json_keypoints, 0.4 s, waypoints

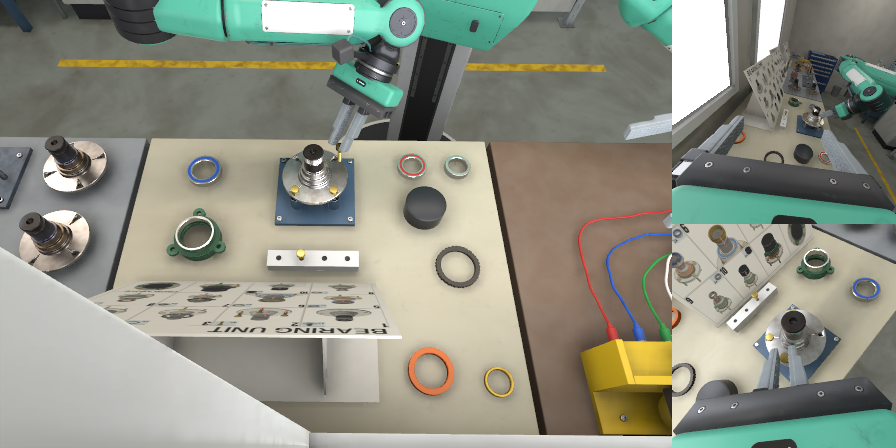R 450 -84 128, 59 -21 -78, -34 -94 -1, 13. L 501 320 306, 40 -89 -24, -91 -41 3, 110. Camera 891 64 717, -43 -15 -89, -34 94 0
{"right": {"points": [378.8, -58.2, 220.8, 455.7, -68.2, 127.7, 444.3, -99.3, 127.6]}, "left": {"points": [454.1, 426.4, 335.5, 442.4, 293.2, 308.2, 560.6, 347.1, 304.4]}}

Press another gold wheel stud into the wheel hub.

{"right": {"points": [372.5, -69.9, 216.9, 446.2, -86.6, 122.8, 436.2, -110.7, 122.8]}, "left": {"points": [454.2, 426.5, 335.3, 442.5, 293.3, 307.9, 560.8, 347.2, 304.1]}}
